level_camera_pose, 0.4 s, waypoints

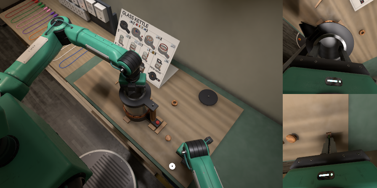R 158 877 157, 0 100 1, 72 0 -69, 4. L -71 722 440, 0 100 -1, 100 -1 -8, 63. Base. Camera 916, -5 86 51, 100 6 0
R539719289500600501572500431004 L482680360500600499600499492063 B500500500

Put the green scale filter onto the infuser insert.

R539719289501600501573500431000 L482682360501600499600499492075
